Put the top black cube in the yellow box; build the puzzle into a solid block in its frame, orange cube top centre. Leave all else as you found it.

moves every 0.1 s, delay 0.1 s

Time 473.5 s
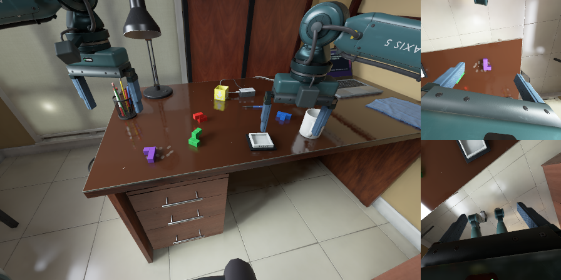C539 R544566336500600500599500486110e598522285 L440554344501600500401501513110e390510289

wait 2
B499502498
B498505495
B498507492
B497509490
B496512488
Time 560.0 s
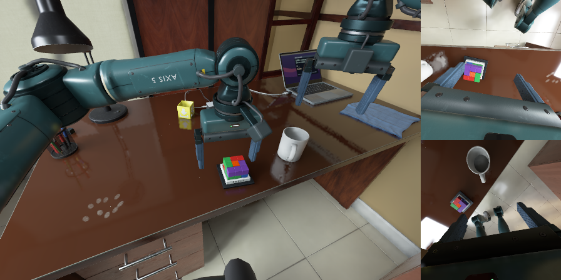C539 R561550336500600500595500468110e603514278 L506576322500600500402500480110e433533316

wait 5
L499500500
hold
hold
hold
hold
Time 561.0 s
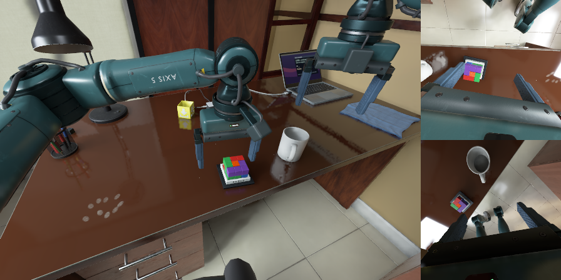C539 R561550336500600500595500468110e603514278 L506576322500600500402500480110e433533316

hold
hold
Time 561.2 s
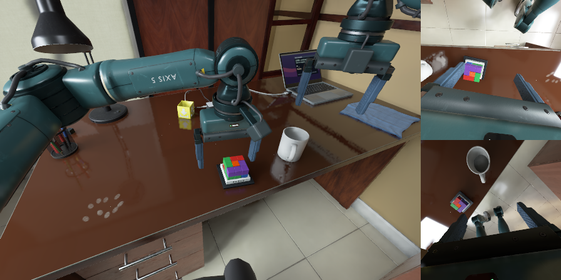C539 R561550336500600500595500468110e603514278 L506576322500600500402500480110e433533316

done
